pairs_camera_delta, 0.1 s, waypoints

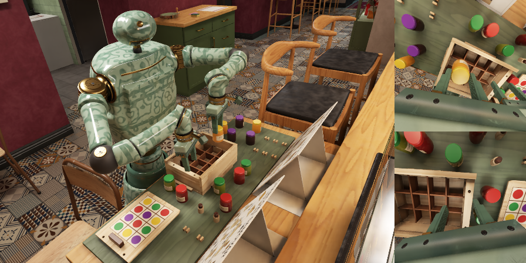R -26 123 1072, 16 83 54, -36 55 -75, 58. L 86 -16 1138, 6 83 55, -45 52 -73, 41. Base. Camera 813, -7 -83 -55

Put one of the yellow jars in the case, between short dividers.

R: position x=-36 y=+3 z=-9 rotation rx=-1.2 ry=-6.4 rz=-6.5 | L: position x=-7 y=+28 z=-22 rotation rx=+0.1 ry=+6.6 rz=+4.2 grip=-10 | base forward=+0 left=+0 turn_left=+0.0
